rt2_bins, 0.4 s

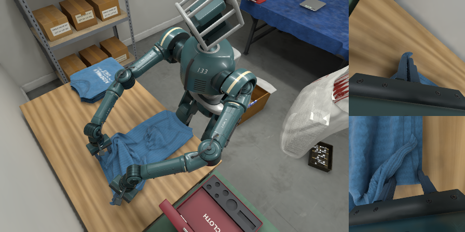R 627 -110 818, 5 8 -100, 100 0 5, 54. L 701 153 884, 50 -17 -85, 23 -92 32, 4. Base. Camera 696 541 1871, -39 -46 -80, -76 65 0

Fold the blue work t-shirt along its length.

0 128 128 128 128 128 128 130 124 97 135 143 135 130 240 128 128 128
